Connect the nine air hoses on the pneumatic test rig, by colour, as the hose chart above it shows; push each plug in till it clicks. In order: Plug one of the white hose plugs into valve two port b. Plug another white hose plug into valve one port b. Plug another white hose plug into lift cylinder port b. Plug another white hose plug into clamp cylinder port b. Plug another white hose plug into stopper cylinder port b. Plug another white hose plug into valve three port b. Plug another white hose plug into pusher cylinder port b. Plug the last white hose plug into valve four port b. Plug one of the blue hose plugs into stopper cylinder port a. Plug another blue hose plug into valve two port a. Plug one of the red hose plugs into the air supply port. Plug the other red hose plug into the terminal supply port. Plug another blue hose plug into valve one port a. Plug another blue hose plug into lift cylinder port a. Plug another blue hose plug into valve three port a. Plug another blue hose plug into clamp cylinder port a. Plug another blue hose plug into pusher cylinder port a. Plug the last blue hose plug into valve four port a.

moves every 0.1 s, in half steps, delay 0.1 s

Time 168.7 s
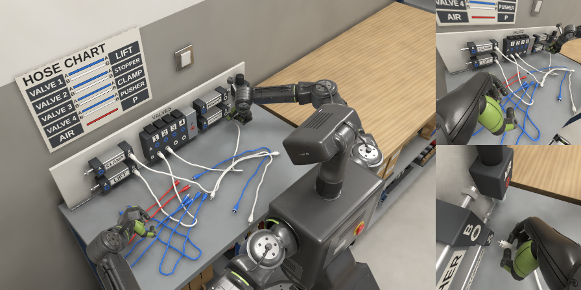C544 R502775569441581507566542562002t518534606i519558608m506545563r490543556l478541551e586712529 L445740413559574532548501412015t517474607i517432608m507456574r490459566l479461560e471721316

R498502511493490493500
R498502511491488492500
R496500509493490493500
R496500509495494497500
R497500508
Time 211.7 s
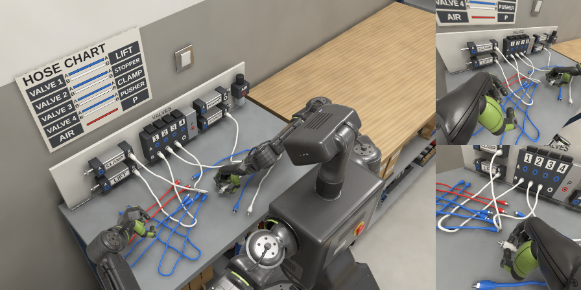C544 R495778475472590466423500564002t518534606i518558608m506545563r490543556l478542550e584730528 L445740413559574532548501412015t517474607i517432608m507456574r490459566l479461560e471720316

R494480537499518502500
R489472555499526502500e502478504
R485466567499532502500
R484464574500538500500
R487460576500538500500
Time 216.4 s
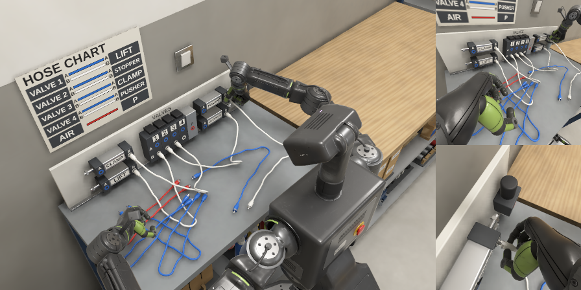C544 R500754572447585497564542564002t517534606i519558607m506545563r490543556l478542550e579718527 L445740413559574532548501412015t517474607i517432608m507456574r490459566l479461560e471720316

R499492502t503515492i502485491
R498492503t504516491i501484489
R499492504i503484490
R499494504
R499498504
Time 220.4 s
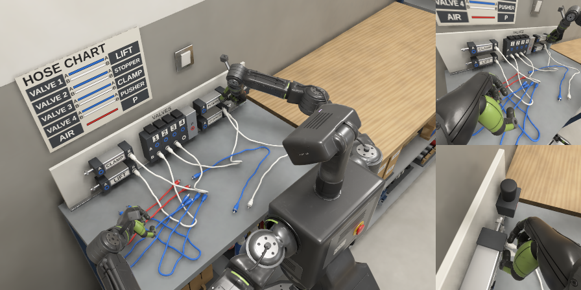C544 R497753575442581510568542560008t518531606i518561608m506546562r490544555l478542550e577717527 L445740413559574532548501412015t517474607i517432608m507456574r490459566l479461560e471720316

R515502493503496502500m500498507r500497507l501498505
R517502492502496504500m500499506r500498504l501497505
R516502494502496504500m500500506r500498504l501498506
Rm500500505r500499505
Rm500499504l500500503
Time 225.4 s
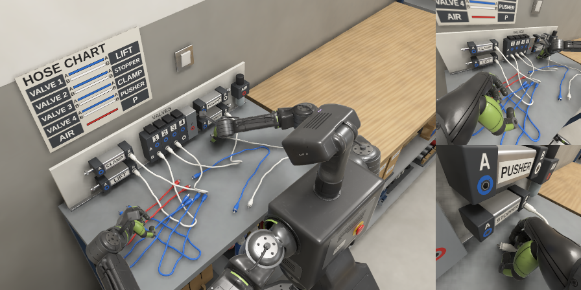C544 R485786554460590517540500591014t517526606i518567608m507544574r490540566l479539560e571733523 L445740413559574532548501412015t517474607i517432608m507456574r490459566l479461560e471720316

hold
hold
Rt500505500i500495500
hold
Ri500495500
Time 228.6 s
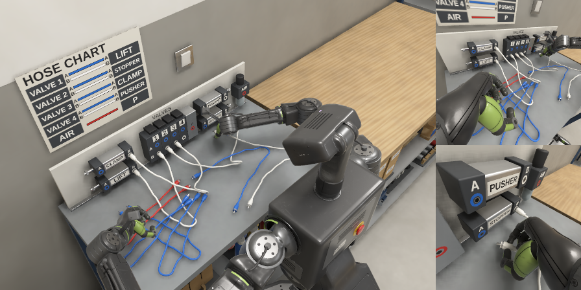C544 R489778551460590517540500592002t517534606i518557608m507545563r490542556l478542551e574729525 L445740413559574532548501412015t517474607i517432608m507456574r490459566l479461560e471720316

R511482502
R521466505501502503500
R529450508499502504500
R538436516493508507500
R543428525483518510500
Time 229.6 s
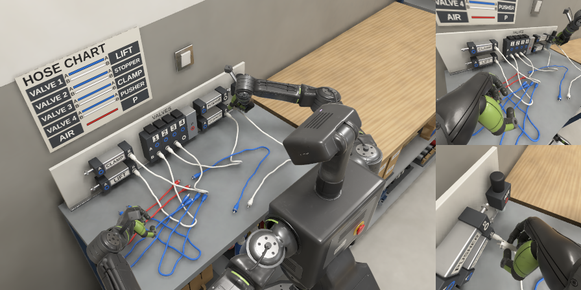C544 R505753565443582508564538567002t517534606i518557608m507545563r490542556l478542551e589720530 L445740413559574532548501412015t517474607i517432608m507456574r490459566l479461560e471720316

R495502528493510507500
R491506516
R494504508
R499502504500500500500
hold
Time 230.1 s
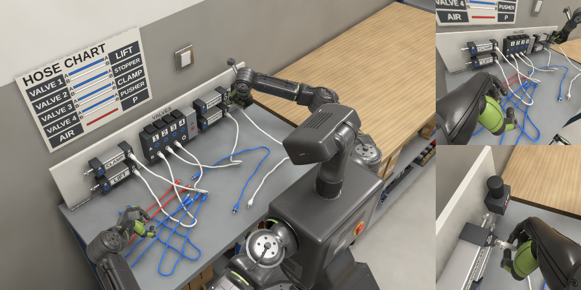C544 R503754569441581508566542562002t517534606i518557608m507545563r490542556l478542551e586721529 L445740413559574532548501412015t517474607i517432608m507456574r490459566l479461560e471720316

hold
hold
R499500504495506497500
R495504507492510494500
R493504507491510492500
R494502508491510492500
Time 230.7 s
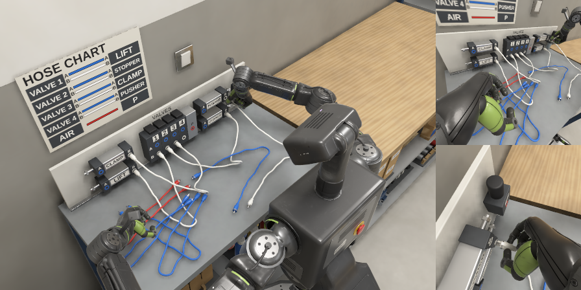C544 R502755571444583507570543557002t517534606i518557608m507545563r490542556l478542551e581720528 L445740413559574532548501412015t517474607i517432608m507456574r490459566l479461560e471720316

R494500508
R497498508498502499500
R501494506
R502494501
R502494501
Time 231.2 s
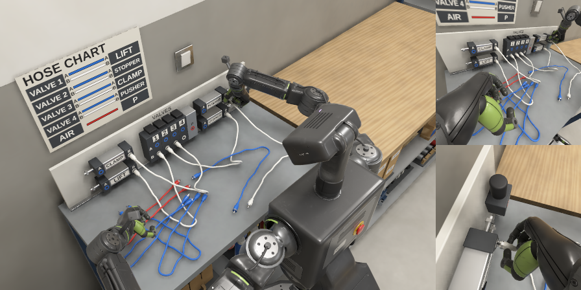C544 R501755572447585506573542553002t517534606i518557608m507545563r490542556l478542551e577718527 L445740413559574532548501412015t517474607i517432608m507456574r490459566l479461560e471720316

R500492500
R499492502
R501492503
R501492503
R501492503
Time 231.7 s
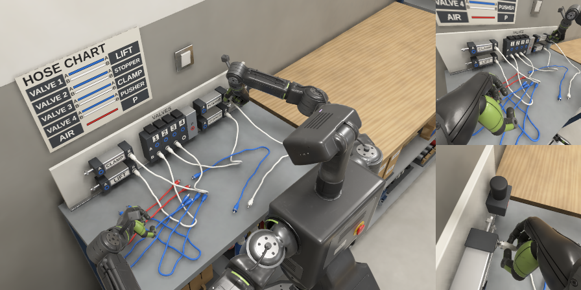C544 R500754572447584506573542553002t517534606i518557608m507545563r490542556l478542551e576718526 L445740413559574532548501412015t517474607i517432608m507456574r490459566l479461560e471720316

R503494502
R502494501
R501496503
R501498503
hold
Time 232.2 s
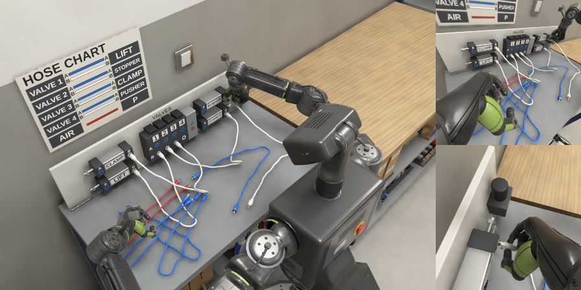C544 R500753573447585506573542553002t517534606i518557608m507545563r490542556l478542551e575717526 L445740413559574532548501412015t517474607i517432608m507456574r490459566l479461560e471720316

hold
R498498503
R492498504
R491496506
R489494509
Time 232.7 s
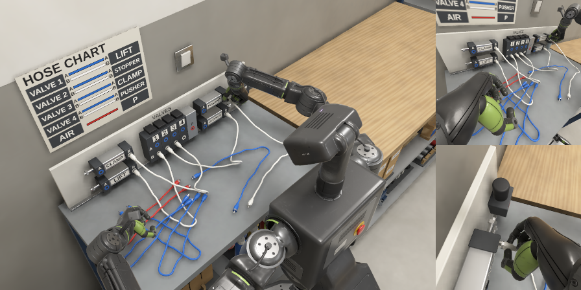C544 R499753573447585506574542553002t516534606i518557608m507545563r490542556l478542551e574717526 L445740413559574532548501412015t517474607i517432608m507456574r490459566l479461560e471720316

R487494513
R485494514
R488498511
R488500507
R488502507
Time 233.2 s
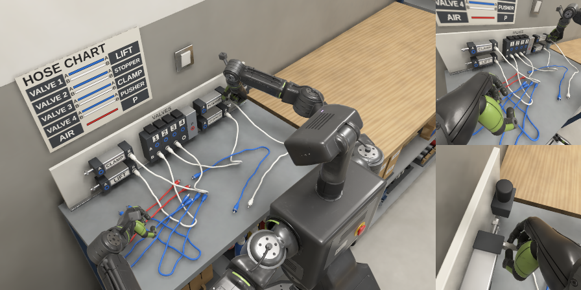C544 R498753575447585506574542553002t514535606i518558608m507545563r490542556l478542551e571717525 L446740413559574532548501412015t517474607i517432608m507456574r490459566l479461560e471720316

hold
hold
R495500504505500503500
R501500498508504506500
R504500498510504507500e529502510
R504500498510504507500
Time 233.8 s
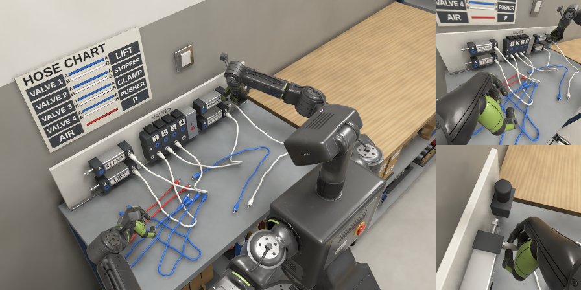C544 R498753574445583511574542553002t515535606i518558608m507545563r490542556l478542551e576718526 L445740413559574532548501412015t517474607i517432608m507456574r490459566l479461560e471720316

R504500498
hold
hold
hold
hold
hold
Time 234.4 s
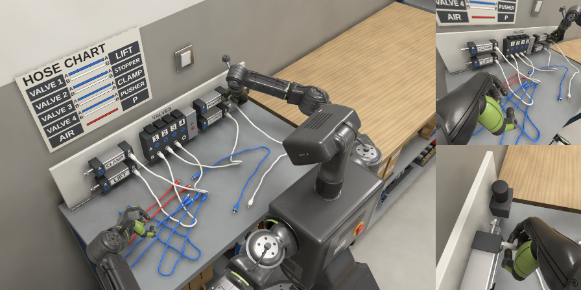C544 R498753574443581515573542554002t516534606i518558608m507545563r490542556l478542551e577718527 L445740413559574532548501412015t517474607i517432608m507456574r490459566l479461560e471720316

R506500499
hold
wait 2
Rt502513493i503486493r500501499
Rt501505498i501495498r500501500
R503498499t500499500i500501500r500499500
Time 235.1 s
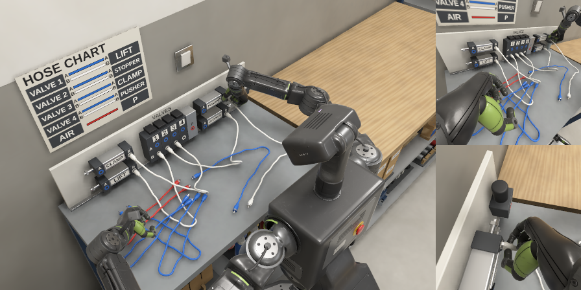C544 R499753574443581515573542554002t516534607i518558608m507545563r490543556l478542551e578718527 L445740413559574532548501412015t517474607i517432608m507456574r490459566l479461560e471720316

R503498499t500497501i500503500r500499500
Rt500495501i499505499
Rt500493498i499510499m500499505r500499504l500498504
Rt501493499i499508499m500499506l500499503
Rt501497499i500504500m500500506r500499507l501498506
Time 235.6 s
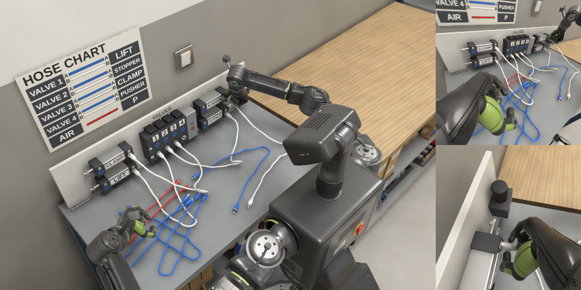C544 R499754574443581515574542553014t516526606i517567607m507544567r490541559l478540554e577718527 L445740413559574532548501412015t517474607i517432608m507456574r490459566l479461560e471720316

Rm499500506l501500503
Rm499500505r500500504l500500503
Rm500499504l500500502
R506492499r500500502
R511486495m500500502r500500502
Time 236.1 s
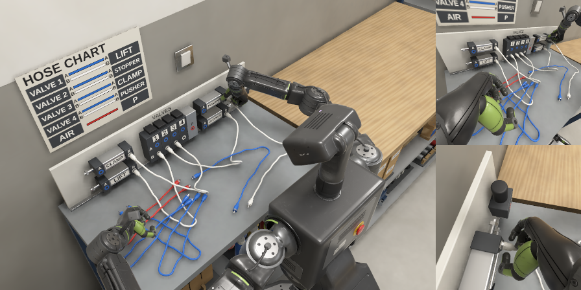C544 R499753574443581515573542553015t517526606i518568608m506543573r490540565l478540558e578718527 L445740413559574532548501412015t517474607i517432608m507456574r490459566l479461560e471720316

R519472486l501500501
R527460478500496500500
R531448465503488499500l500499501
R528442452504478498500l500499501
R522456435505462496500
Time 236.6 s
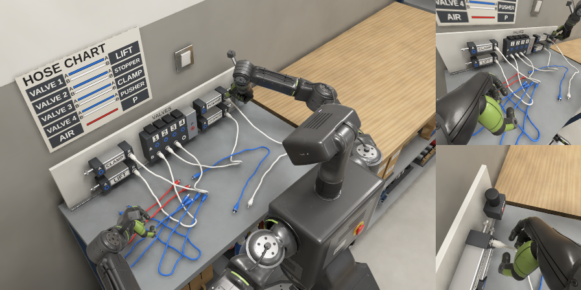C544 R505742566442581511569540561015t517526606i518568608m506544575r490540566l478539560e586715529 L445740413559574532548501412015t517474607i517432608m507456574r490459566l479461560e471720316

R517478422506448495500
R518500410508440491500e552504506
R516514402510434492500e553508505
R516528399511432495500e554514503
R516536402511432495500
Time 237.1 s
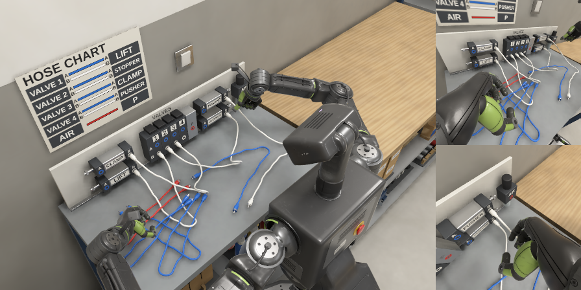C544 R509743540448585488526529592015t517526606i518568608m506544575r490540566l479539560e601716531 L445740413559574532548501412015t517474607i517432608m507456574r490459566l479461560e471720316

R515544404511434498500
R511550406512436501500
R512554404512436501500
R513552407512436501500
R510548407511436502500
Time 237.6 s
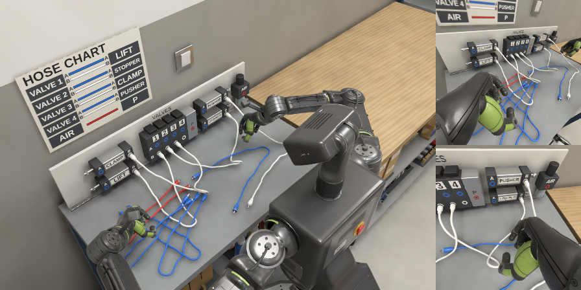C544 R513756514462588470468518593015t517526606i518568608m506544575r490540566l479539560e611724530 L445740413559574532548501412015t517474607i517432608m507456574r490459566l479461560e471720316

R506544407511434505500e518518495
R500540408512432508500e514516497
R499536410510430510500
R503534410508434510500
R510532415506442509500
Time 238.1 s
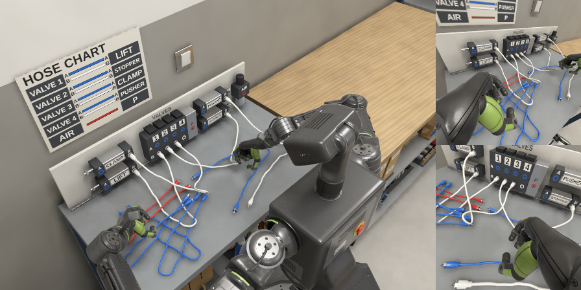C544 R515768488479589461418505557015t517526606i518568608m506544575r490540566l479539560e613730529 L445740413559574532548501412015t517474607i517432608m507456574r490459566l479461560e471720316

R518532420504452508500
R523530431504466505500
R520522453502480504500
R514514473501490503500
R507504490499496502500
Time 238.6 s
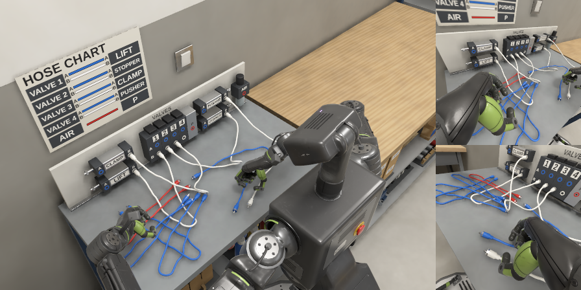C544 R519775472486590459405500531015t517526606i518568608m506544575r490540566l479539560e613735528 L445740413559574532548501412015t517474607i517432608m507456574r490459566l479461560e471720316

R504500498
hold
hold
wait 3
R501500503
hold
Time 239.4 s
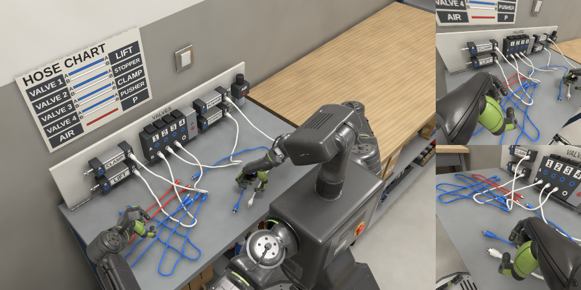C544 R519775472486590458405500531015t517526606i518568608m506544575r490540566l479539560e613735528 L445740413559574532548501412015t517474607i517432608m507456574r490459566l479461560e471720316

hold
hold
R502506494499502497500
R501514484499504494500
R501528474497506493500e472518498
R500538468496508492500
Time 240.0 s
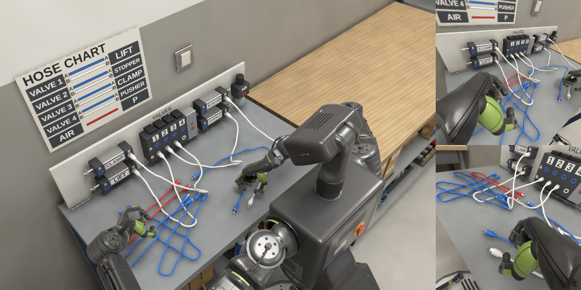C544 R519778469488590458405503533015t517526606i518568608m506544575r490540566l479539560e610737528 L445740413559574532548501412015t517474607i517432608m507456574r490459566l479461560e471720316

R501536477497506493500
R502530489
R502520497500502500500
R503512499
Ri499500500
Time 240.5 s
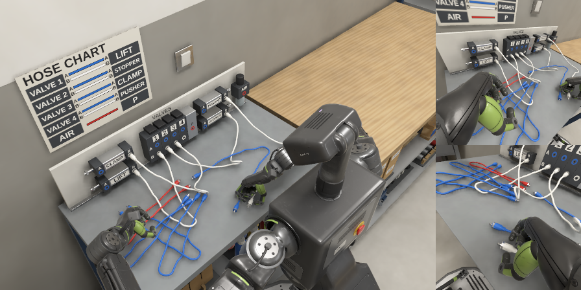C544 R519786465490590457407507536015t517526606i518568608m506544575r490540566l479539560e607743526 L445740413559574532548501412015t517474607i517432608m507456574r490459566l479461560e471720316

hold
hold
Rt500505500i500495500
hold
hold
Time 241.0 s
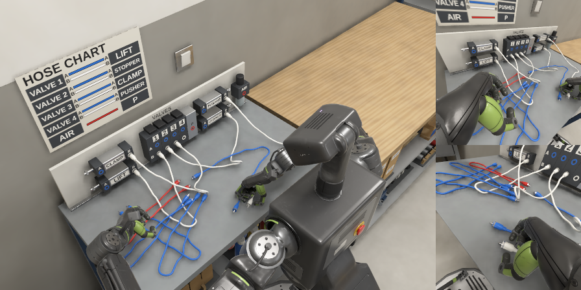C544 R519786465489590457407506536012t517528606i517567608m506544575r490540566l479539560e607743526 L445740413559574532548501412015t517474607i517432608m507456574r490459566l479461560e471720316

Ri500495500
R504504501t500501500i500495500
Rt500497501i501495500
Rt500496500i501494499
Ri501494499
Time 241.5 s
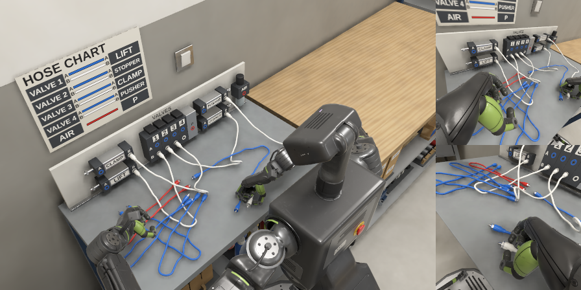C544 R519786465489590457407506536009t517530606i518563609m506544574r490540566l479539560e607743526 L445740413559574532548501412015t517474607i517432608m507456574r490459566l479461560e471720316

Ri500494500
Ri500495500
Ri500499499
Rt501505499i501495497m500500499r500500499l500500499
Rt501504500i501494499m501500500r501500500l501500500
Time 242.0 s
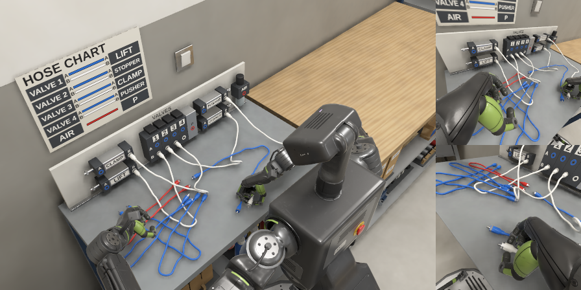C544 R519786465489590457407506536009t517527606i518559608m506544574r490540566l479539560e607743526 L445740413559574532548501412015t517474607i517432608m507456574r490459566l479461560e471720316

Rt500504500i500495500m501500500r501500500
Ri500499500
Rt500509497i501493496m499500498r499500498l500501499
Rt502515493i503486491m499500497r499500497l500500497
Rt502518491i503483489
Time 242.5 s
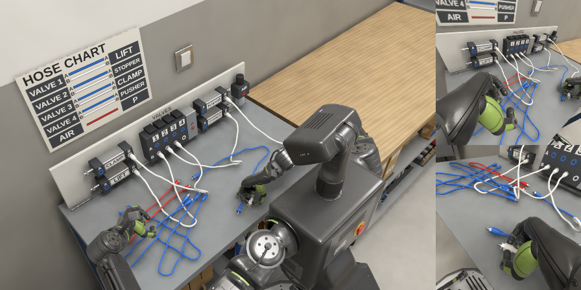C544 R519786465489590457407506536003t517532606i518557608m506544573r490540565l479539559e607743526 L445740413559574532548501412015t517474607i517432608m507456574r490459566l479461560e471720316

Rm500500497r500500497l501500497
Ri504482489m500500497r500500497
Rt502517490m500500497l501501498
Rm500500497r500500497l500500498
hold
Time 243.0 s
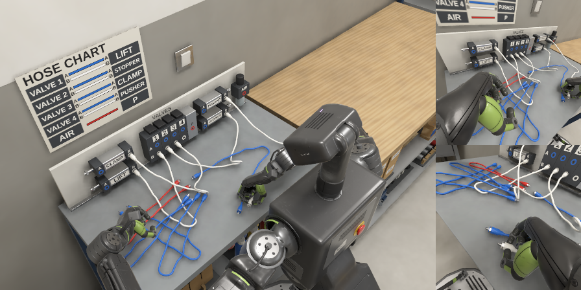C544 R519786465489590457407506536002t518534606i518557609m506544569r490540561l479540555e607743526 L445740413559574532548501412015t517474607i517432608m507456574r490459566l479461560e471720316

Rt502518490i504481488m500500497r500501497l500500498
R503502502
R503494502499500497500m500500497r500501498l500501498
R503480502
R503466499
